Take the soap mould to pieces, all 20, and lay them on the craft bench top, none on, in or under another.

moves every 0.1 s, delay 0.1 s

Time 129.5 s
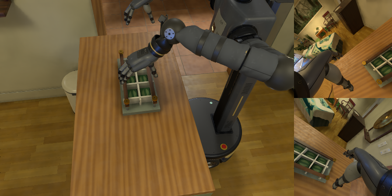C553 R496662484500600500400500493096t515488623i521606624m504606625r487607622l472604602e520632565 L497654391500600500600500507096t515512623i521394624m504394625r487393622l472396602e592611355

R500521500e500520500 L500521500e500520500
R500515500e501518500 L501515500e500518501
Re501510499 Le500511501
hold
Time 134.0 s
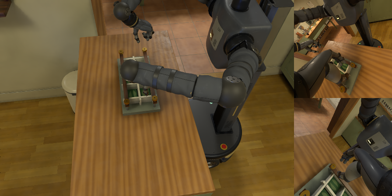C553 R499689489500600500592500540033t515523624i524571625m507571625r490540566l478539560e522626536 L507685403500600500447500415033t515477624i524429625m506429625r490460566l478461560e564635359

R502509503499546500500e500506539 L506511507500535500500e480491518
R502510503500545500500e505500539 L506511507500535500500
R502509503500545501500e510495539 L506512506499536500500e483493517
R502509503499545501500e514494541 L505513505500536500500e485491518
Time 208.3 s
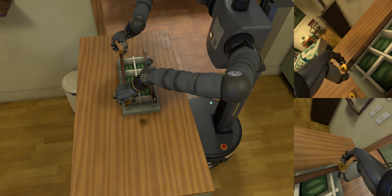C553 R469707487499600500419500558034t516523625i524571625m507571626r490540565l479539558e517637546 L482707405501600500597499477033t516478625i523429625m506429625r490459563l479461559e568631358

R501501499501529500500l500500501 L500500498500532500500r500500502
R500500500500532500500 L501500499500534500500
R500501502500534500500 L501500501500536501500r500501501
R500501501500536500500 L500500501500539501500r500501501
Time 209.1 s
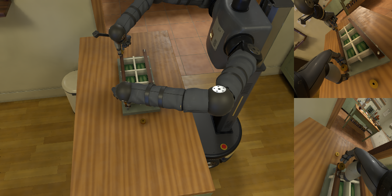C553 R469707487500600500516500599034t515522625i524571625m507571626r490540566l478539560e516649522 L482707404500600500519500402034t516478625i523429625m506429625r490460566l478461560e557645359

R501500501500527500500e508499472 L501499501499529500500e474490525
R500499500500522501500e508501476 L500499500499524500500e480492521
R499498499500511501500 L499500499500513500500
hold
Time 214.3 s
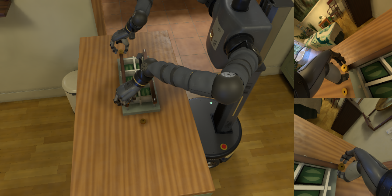C553 R469707487500600499403500523032t515523624i524571626m506570625r490541561l478540555e519637556 L482708404501600500598499518033t515478624i524430625m506430625r490459560l478460555e564633359

R501501502501532499500r500500502 L500499502501535500500e509496497
R501501501500530499500r500500502l500500502 L499498501501532501500r500500502l500500502
R500500499500530500500r500500502 L500499499501531501500r500500501
R500500498501530500500r500500502 L500500499501531501500
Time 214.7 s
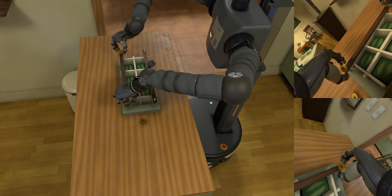C553 R469707488500600499426500567033t515523624i524571626m506571625r490541563l478539558e517638543 L482707405501600500594499465034t515478624i524430625m507429626r490460565l479461559e569632357

R500500499501532500500 L500500500500534500500
R500501501500534500500 L500500501500537500500
R500501501500536500500r500499501 L500500501500539500500
R500500500500542500500e498523472 L500500499500544500500e474510513
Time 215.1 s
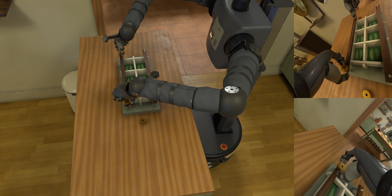C553 R469707487499600500467500594033t515523624i524571626m506571625r490541565l478539559e516642532 L482707404501600500565499424034t515478624i524430625m507429626r490460566l478461560e566643355

R500500500500545499500e501519469 L499500499501547500500e467498523
R500502501500538499500e505506470 L499500501501541501500e468491525
R500500501500530500500e507498473 L500500502500533501500e473490524
R501499502501527500500e508499473 L501499501499529500500e475491526
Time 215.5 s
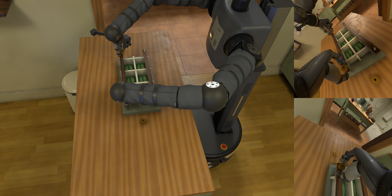C553 R469708487501600500529500596033t515523624i524571626m506571625r490540566l478539559e516649519 L481707404500600501505501400034t515478624i524430625m507429626r490460566l478461560e554643362

R500499501500522501500e508501476 L500499500499523500500e479492521
R499499499499511501500 L500500499500512500500
hold
L500500500
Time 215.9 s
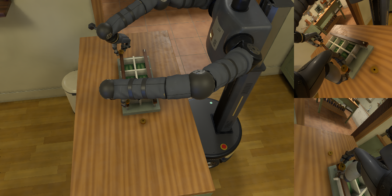C553 R469707487499600500557500582033t515523624i524571626m506571625r490540566l478539559e519648510 L481707404500600501472501404034t515478624i524430625m507429626r490460566l478461560e546641370

hold
Rt500505500i500494500m500495500 Lt500495500i500504500m500506500
R500500500500499500500 L500500500499499500500
R500500500500497500500i500494500m500495500 L501500500499497500500t500495500m500506500
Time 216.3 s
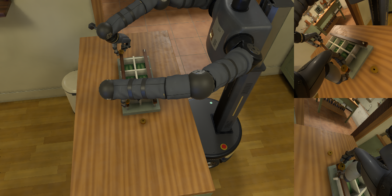C553 R469707487500600500557500582031t515524624i524570626m506570625r490540566l478539559e519648510 L481707404500600501472501404032t515477624i524430625m507430626r490460566l478461560e545641371

R500499500500494500500t500504500i500494500m500495500 L501500500500494500500t500495500i500504501m500506500
R500499500500490500500t500504500i500494500m500495500e498495505 L500500500500490500500t500496500m500501500
R500500500500485500500t500499500i500494500m500499500e496495511 L500500500500485500500t500496500i500505500
R500501500500475499500t500503499i500498499m500498499e496492518 L500500500500475500500t500501500i500507500
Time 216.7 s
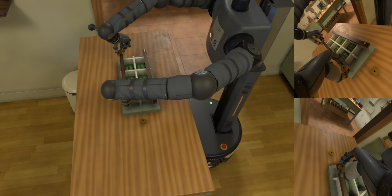C553 R469707487500600500549500587020t516528625i524562626m506564626r490540566l478539559e519647511 L481707405500600500481500402021t515471625i524435626m507435626r490460566l478461560e547640369

R500501500500461499500t500508498i499496498m500496498r500501498l501500499e494491531 L500500500500460500500t501495499i499504499m499505499
R500500500500452500500t500513497i499496498m500494498r500500497l501500497e493491540 L500500500500450500500t502490497i499505498m499507498r500500498l501500498
R500499499500449501500t499513497i499495499m500494498 L501500499500446501500t502485496i498506497m499508497r500500497
R501499500500451501500t499513496i499495498r500500497l501500497 L501500500500449501500i499507497m500507497l501499497e523458508
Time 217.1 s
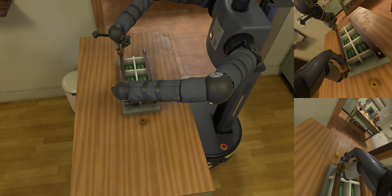C553 R469708487501600500496500600018t517528624i524560625m506563625r490540564l479539558e516643524 L481707405501600500536499407019t514471625i524437626m506436626r490460565l478461559e559634362

R501499501500459500500m500494497r500500497e501489534 L501500501500457501500r500500497
R500499502500466499500t498512496l501500498 L500500501499463500500r500500497l501500498
R500499502500470500500r500500497l500500498 L501500500499468500500l500500498e494457543
R501498502500478500500 L501499499499477500500r500500497l500500498e496476528
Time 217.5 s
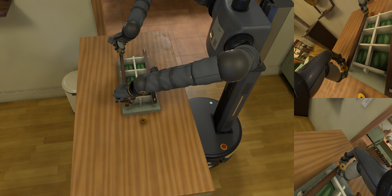C553 R469707487500600500441500581017t517529624i524560625m506563625r490540561l479539555e517638538 L482708405500600501584500445018t514470624i524437625m506437626r490460562l479460556e564615371

R501498502500486500500t497512497i499496499r500501497l500500498 L501499500500485499500e499491511
R500499502500489500500 L501500500500487500500t503487496r500499497l500499498e500497502
R501499502500489500500 L501499500500488500500e501499500
R501499503500490500500r500501498l500501499 L501499501500488500500e500500501
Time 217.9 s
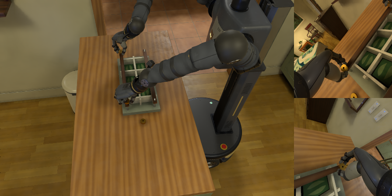C553 R469707486500600500417500556017t517529624i524560625m506563625r490540558l479540553e518636545 L482707405500600500597500477018t515470624i525437625m506436626r490460559l479460554e563609378

R500499504500490500500 L500499501499488500500i498508498r500499498l500499498e499499502
R500499503500489500500 L501499500500487500500e499499502
R500499503500490500500t496512496m500494498r500502499l500501499 L501499500500488500500e498501500
R500499504500489500500 L500499501499486500500t501488497r499498499e498504497
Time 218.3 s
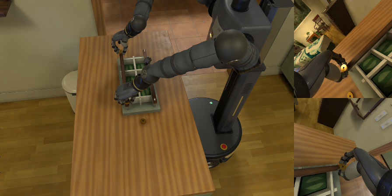C553 R469707486500600500409500541018t517529624i524560625m506563625r490541556l478541552e518635550 L482707405500600500600500495018t515470624i524436625m506436626r490458556l478458551e563608378

R500499503500476500500 L501500500500473500500e495511493
R500499503500461499500 L501499500500459500500e487518492
R499499503500455499500 L500499500500452500500e478522496
R499500503500454500500 L500499500500450500500e472525502
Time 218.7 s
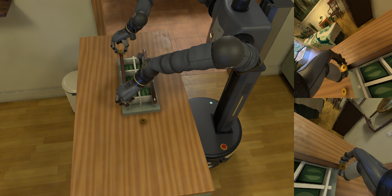C553 R469707486500600500400500503018t516530624i524561625m507564625r490543556l478541551e520636560 L482707405500600500594499535018t516470624i524437626m506437625r490457556l478458551e560613376

R499499503499456500500 L500499500499453500500e471527505
R499500503499460500500 L500499499499458499500t501486496e473525508
R498500503499464500500 L500499499500462499500e476520511
R497500503499474500500 L501499499499473500500e483515508
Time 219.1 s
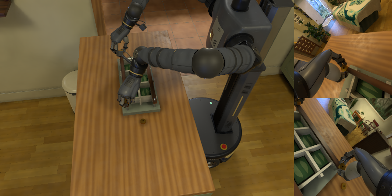C553 R470707486500600500420500440017t516530624i524560625m507564625r490543556l478541551e523641572 L482707405500600501548499588018t515471625i524437625m506437625r490457556l478458551e548624377

R497500502 L501499499499488500500
R497499502500498500500
hold
R497500502
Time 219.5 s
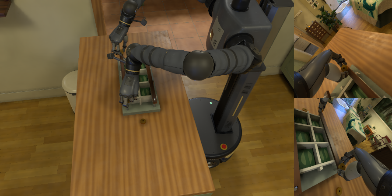C553 R470707486499600500437499422018t516529624i524560625m507563625r490543556l478541551e523645574 L482707405500600500525500597018t515471625i524437625m506438625r490457556l478458551e544628380

Rt497511497 Lt500487496m500505498
R497500502500503499500t498505499i500498499m500497499 L500499499500502499500t500494498i499503499m500502499
R497500502500505499500t500499500i500501500m500501500 L500500499500504500500t500501500i500499500m500499500
R497500502500513499500t500499500i500502500m500502500 L500500499500512500500t500501500i500498500m500498500
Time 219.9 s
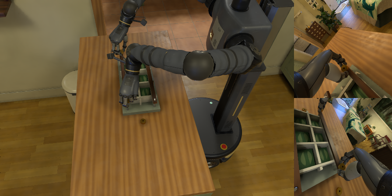C553 R470707486500600500436500424019t516528624i524561625m507563625r490543556l478541551e523645574 L481707405500600500526500596019t515472624i524437625m506438625r490457556l478458551e544628380

R498500502500524499500t500498500i500503500m500503500 L501500500500523500500t500502500i500497500m500497500
R499500501501534499500t499497500i500503500m500504500e498488488 L501500500500534500500t500503500i500496500m500496500
R500500500501541500500t499495500i499508500m500506500r500499502l500499501 L501500499500542500500t500505500i500494500m500493500r500502502l500501502
R500500500500545500500t499497500i499508500r500499504l500499503 L501500499501547500500t500504500m500495500r500501504l501502503
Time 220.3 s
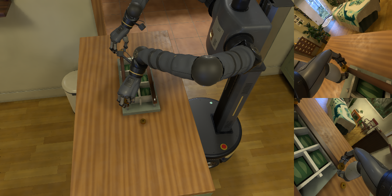C553 R469707487501600500411501455026t516525624i524565625m507567625r490543556l478541551e523641571 L482707405500600500562500578026t515475625i524433625m506434625r490457556l478458551e549628373

R500501500500549500500i500505500r500497505l501497504 L500500500501551500500t500502500r500502507l501502506
R500501500501548500500t499500500i500501500r500499506l501499505 L500500500500550500500
R499500499501542500500 L500500500500543501500r500500503e525504483
R499500500501536500500r500500504l500500502 L500500501501538500500r500500502l500500502e517492494
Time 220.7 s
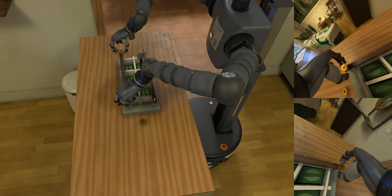C553 R469707487500600500403500524033t515523624i524571625m507571625r490540562l479539556e519637557 L482707404501600499599499516033t515478625i524430625m506430625r490459562l479461557e563633360

R500501501501534500500l500500502 L500499501501535500500r500500502e511491498
R500501501500532500500 L499498500501532501500r500500502l500500502
R500500500500530499500r500500501l500500502 L499499499501531501500r500500502
R501500500501529499500 L500501499500531500500
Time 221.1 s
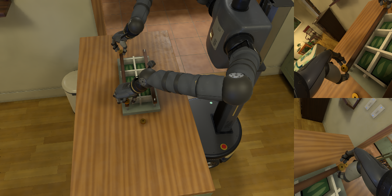C553 R469707487499600500423500564033t515523624i524571625m507571625r490540565l478539558e517637544 L482707405501600500595499470033t515478625i524430625m506429625r490459564l478461559e569631357

R500500500501531500500 L500501499500533500500r500501501
R500500501500533500500 L500500500500535500500
R500501501500535500500 L500499501500537500500
R499500500500539500500e498521473 L500500501500543500500
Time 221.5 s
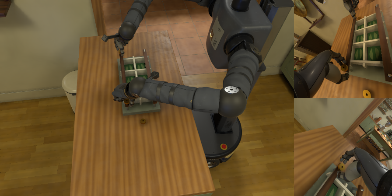C553 R469707487500600500468500595033t515523624i524571625m507571625r490540566l478539559e516641533 L482707404501600500564499423033t515478625i524430625m506429625r490460566l478461559e567642354

R500501499500544500500 L500500500501548500500e470503518
R501502500500541499500e503512469 L500500500501543500500e468492524
R501501501500533500500e507500471 L499499501500535501500e472489523
R501499501500527501500e507497473 L500499501500529501500e475490523
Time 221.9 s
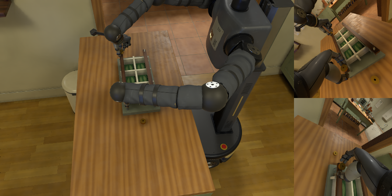C553 R469708487501600500530500595033t514523624i524571625m507571625r490540566l478539559e516649520 L482707404500600501504500400033t515478625i524430625m506429625r490460566l478461559e555644361

R500499500500525500500e509500473 L501499500500527500500e477491524
R499499500500517500500 L500500500499518500500
R499499499
L500500500
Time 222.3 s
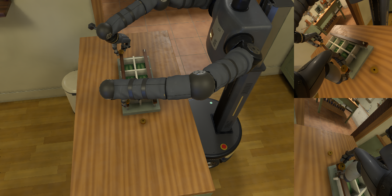C553 R469707487500600500557500582033t515523624i524571625m507571625r490540566l478539559e519649510 L481707405500600500472500404033t515478625i524430625m506429625r490460566l478461559e546641370

L501499500500500500500
hold
Rt500502500i500498500m500497500 Lt500496500i500503500m500503500
R500500501500499500500t500505500i500495500m500495500 L500500500500499500500t500494500i500505500m500505500
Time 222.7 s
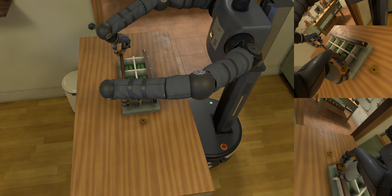C553 R469707487500600500557500582033t515523624i524571625m507571625r490540566l478539559e519649509 L482707405500600500472500404033t515478625i524430625m506430625r490460566l478461559e546641370

R500500501500498500500i500495500m500495500 L500500499500498500500t500494500i500505500m500505500
R500500501500496500500t500504500i500495500m500495500 L500500499500496500500t500495500i500505500m500505500
R500500501500493500500t500504500i500495500m500495500 L500500500500493500500t500495500i500505500m500505500
R500499500500488500500t500499500i500495500m500495500e499493509 L500500500500487500500t500498500i500506500m500500499
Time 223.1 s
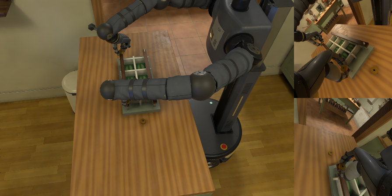C553 R469707487500600500553500585023t515527624i524565625m507565626r490540566l478539559e519648510 L481707404500600501476500403021t515471625i524435626m506435626r490460566l478461559e546641370

R500499500500481500500i500495500m500500499e497492515 L500501500499481500500t500496499i499502500m500502499
R500500501500468500500i500495500m500500499e495489526 L500501500499468500500t501491497i499503498m500505498r500500498l501500498
R500500500500456500500t500506499i500499499m500497499e493490537 L500501500500454500500t501488496i498504498m499507498r500500497e533482481
R500499499500450500500t501513498i499498499m499494499r500500498l501500498 L500500500500447500500t501491497m499506498l501499497
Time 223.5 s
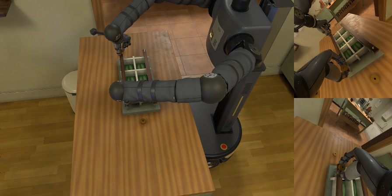C553 R469707488500600501516499599021t515525625i524560626m507564625r490540566l478539559e518644517 L482707404500600499517499401019t515470624i524437625m507435625r490460565l479461558e553638365

R500498500500448500500t501517496i499496498m499492498r500500497e500482538 L500500500500446500500t501490498r500500497e528464500
R500499501500450500500t500514496l501501497e501487542 L500500501500447501500t501489497i499506498m500507498r500500497l501500498
R500500501500452500500t499514496i499494498r500500497 L499500501500449501500l500500498
R500499501500463500500t498514496r500500497l501500498 L499500499500460500500r500500497l500500498e494449549
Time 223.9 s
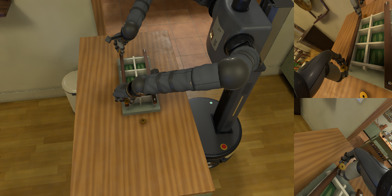C553 R469707487500600500442500581018t517528625i524561625m506562625r491540563l479540557e517638535 L482707405501600500583500444018t516469624i524437625m506435625r490460561l479460556e565622365

R500500502500478500500i499494498l500500498 L500500498499476500500l500500498e496476527
R500500501500487500500t497514496r499500497l500500498 L500500498500486500500t500490497i499504499m500506498r500499497l500499498e499493508
R500499500500490500500 L500500498500489500500t499493498m500505498l500499498e500499501
R500499501500491499500t496514496r500501497l500501498 L500500499500489500500t499491498i499505499r500499498l500499498e500501499
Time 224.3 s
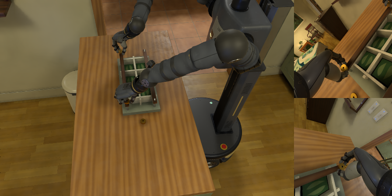C553 R469707487499600500418499557018t517528625i524561625m506562626r490540560l479540554e518636544 L482707405500600501597500476019t516469624i524436625m506435625r490460558l478459553e563609378

R500500502500490499500 L500500499500488500500t499490497i499506498m500506497r500499498e500501500
R500500501500490500500 L499500498499488500500t499489496i499506498m500507497l500499499e499500502
R500499501500490500500r499501499l500501498 L499500498499488500500t499489497r500499499e498500502
R500499502500490500500 L499500499500488499500r500498499e498501500
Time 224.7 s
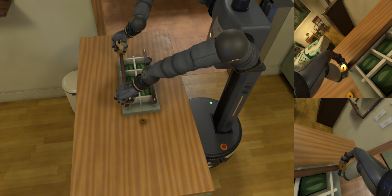C553 R469707487500600500410500543018t516528624i524561625m506562626r490541557l479541552e518635548 L482707405500600500600500493019t516470624i524437625m507435625r490459556l478458551e563608378

R500500502500490500500 L500500498500488499500e498503497
R500500502500478500500r500501499 L500500498499476500500e495510492
R500500502500463500500 L500500498499459500500e487519491
R500500503500455499500 L499500499499451500500e479524495
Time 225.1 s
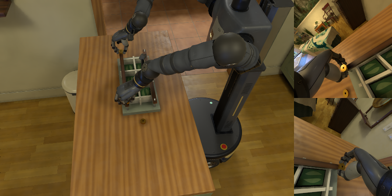C553 R469707487500600500401500514018t516529624i524561625m506562626r490542556l478542551e519635555 L482707405500600501597499524019t516470624i524437625m507436625r490457556l478458551e562610377

R500500503500453499500 L499500499499450500500e472526501
R500501502499455500500 L500500498500452500500e471527504
R500501502499460500500 L501500498500457500500t500487496i499504499m499505498e473527505
R499500502500463500500t497513496m500492496r500501500 L502500498500461499500e475524509
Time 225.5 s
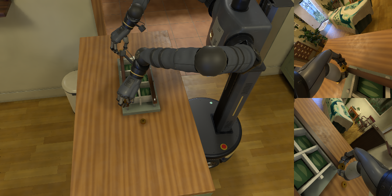C553 R469707487500600500415500447018t516529624i524561625m506562626r490542556l478542551e523639570 L481707405499600501556500583019t515471624i524438625m507436625r490457556l478458551e551621377

R499500502500473500500 L502500499500470499500e482517508
R499500502499488499500 L502500499500485499500
hold
R499500502500500500500
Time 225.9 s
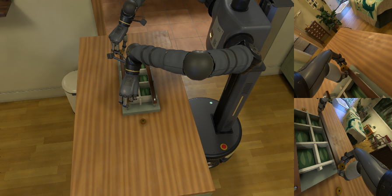C553 R469707487500600500436500423018t515529624i524562625m506562625r490543556l478542551e523644574 L481707405499600500525500597019t515470624i524437625m506436625r490457556l478458551e544628380

hold
hold
R499500502500503499500t498506498i499496499m500496498 L502500498500502499500t500494498i499502499m500503499
R499500502500507499500t500499500i500499500m500499500 L502499498500506499500t500501500i500500501m500501500
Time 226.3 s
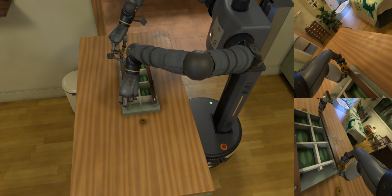C553 R469707487499600500437499423018t515529624i524562625m506562625r490543556l478542551e524645575 L481707405499600500525500597019t515470624i524437625m506436625r490457556l478458551e544628380

R499500502500518499500t500498500i500502500m500501500 L502499498500517499500t500501500i500498500m500498500
R500501502501528499500t500498500i500503500m500503500e499488491 L502500499500528499500t500502500i500497500m500496500
R500501501501537500500t500497500i500503500m500504500 L501500499500537499500t499502500i500496500m500495500
R500500500500543500500t500495500i499506500m500507500r500499502l500499501 L500500500500544500500t499504500i500495500m500496500r500501502l500501501
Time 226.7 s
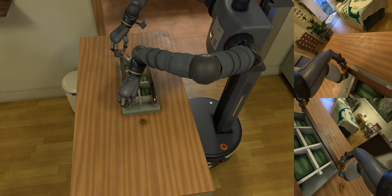C553 R469707487500600500416501446024t515527624i524565626m506565625r490543556l478542551e523641573 L482707405500600500554500584024t516474624i524435625m506433625r490457556l478458551e548628375

R500499499500547500500t500496500i499507499r500500504l501497503 L501500500501549500500i500496500m500497500r500504503l501502505
R500500500501550500500t500498500i500504500m500503500r500499504l501498505 L501500501501552500500i500497500r500501505l500501503e535519465
R500500499501546500500i500501500 L500500499500548500500r500501504l501502505e530512475
R499501499500539500500r500497504l500500502 L500501499500540500500r500499505l501501504e521497489
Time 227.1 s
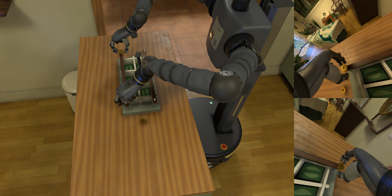C553 R469707487500600500401500515033t515523624i524571625m506571626r490542560l479539555e520636560 L482707405501600500597499525032t515477624i524430625m506430625r490459560l478459555e562632361

R499501500500535500500r500498504l500500502 L500499501501536500500r500501505e515489497
R500501501501532499500r500499504 L500498501501534500500l500500502e511496496
R501500500501530499500r500500502l500500502 L499499500501532501500r500500502
R501500499500530500500r500500502l500500502 L499500499501531501500l500500501
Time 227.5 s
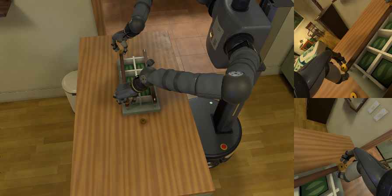C553 R469707488500600500422500563033t515523624i524571626m506571626r490540565l479539557e518636545 L482707405501600499596499471032t515477624i524430625m506430625r490460565l479461559e568631358

R500501499500530500500 L499500498501531500500
R500501500500532499500l501500502 L500500499500534500500
R500500501500534500500 L500500501500536500500
R500500500500536500500 L500500501500539500500
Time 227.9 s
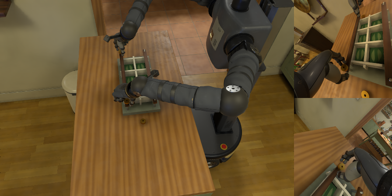C553 R469707487500600500461500592033t515523624i524571626m506571626r490540566l479539559e516640534 L482707404501600500570499429032t515477624i524430625m506430625r490459566l479461559e568641354

R500500499500541500500e497527473 L501501500500545500500e475510511
R500501500501544499500e500523470 L501500500501547500500e468499521
R500502501501538499500e505507469 L499499501501540500500e469491525
R500499500500530500500e507498472 L499499501500532501500e472489525
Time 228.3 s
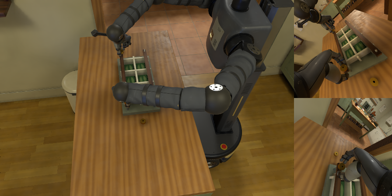C553 R469708487501600500523499597033t515523624i524571626m506571626r490540566l479539560e516648522 L482707404500600500512500401032t515477624i524430625m506430625r490459566l479461559e557645359

R501498501500527500500e508498474 L501499500500528501500e476491524
R501498500500522501500e508500476 L501499500500524500500e480492521
R499499499500512501500 L500500500499514500500
hold
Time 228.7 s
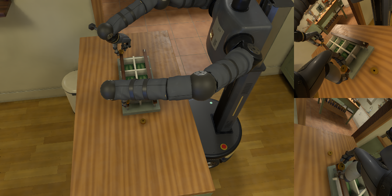C553 R469707487499600501556500583033t515523624i524571626m506571626r490540566l479539560e519648510 L482707404500600501473501404032t515477624i524430625m506430625r490459566l479461559e547641369

hold
hold
hold
R500500500500499500500t500502500i500498500m500498500 L500500500500498500500t500498500i499501500
